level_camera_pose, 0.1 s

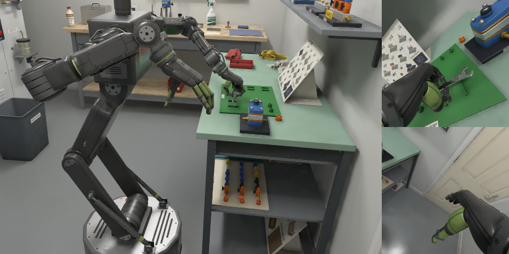R 0 352 845, 1 100 -1, 99 -1 -13, 96, tips 15 -12 123, 21 106 124, 4 106 125, -13 107 122, -28 104 102. L 233 582 1521, 10 100 -1, -99 10 11, 2, tips 18 -34 106, 18 -57 108, 7 -43 65, -9 -40 58, -20 -38 54. Base. Camera 1489, 1 44 90, 100 -2 0
R500588461501600499599499487096t500500500i500500500m500500500r500500500l500500500 L558645630510600499401510511002t500500500i500500500m500500500r500500500l500500500 B500500500

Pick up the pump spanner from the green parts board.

L558640630510600499401510511000t500494497i501507497r500500499l500499500
